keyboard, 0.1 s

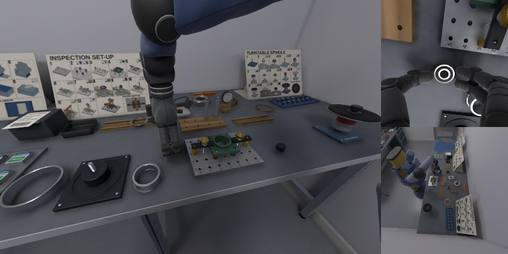R -76 299 333, 0 100 0, 30 0 -96, 44, tips 0 -34 159, 15 33 160, -15 33 160. Base. Head -3 34. Camera 317, 0 56 83, 100 0 0

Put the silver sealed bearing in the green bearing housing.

> f2
